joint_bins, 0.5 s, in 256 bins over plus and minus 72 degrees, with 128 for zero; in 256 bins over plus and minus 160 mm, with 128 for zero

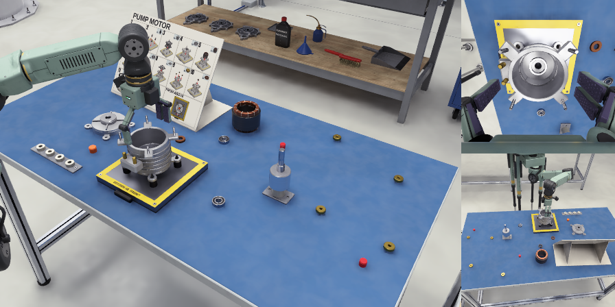R joints -40 111 77 96 67 99 -134, 704 -107 150, 0 0 -100, 95 -30 0, 120. Torso joints 619. Base. Camera -122 -608 796, 75 25 -61, 31 -95 0

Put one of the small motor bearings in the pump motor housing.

141 129 127 118 129 132 151 219 128 128 128 128
